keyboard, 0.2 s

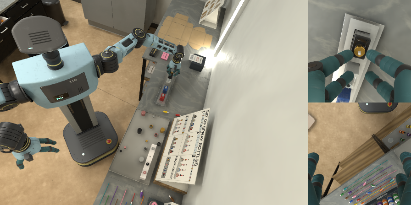R -369 799 190, 0 100 0, 85 0 52, 112, tips 19 -66 131, 19 66 131, -19 66 131, -19 -66 131. L 283 1097 917, 0 100 0, 100 0 -6, 17, tips 19 17 131, 19 -17 131, -19 -17 131, -19 17 131. Base. Camera 1198, 11 86 50, 99 -13 0

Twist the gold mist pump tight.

L> d7 w3 q24
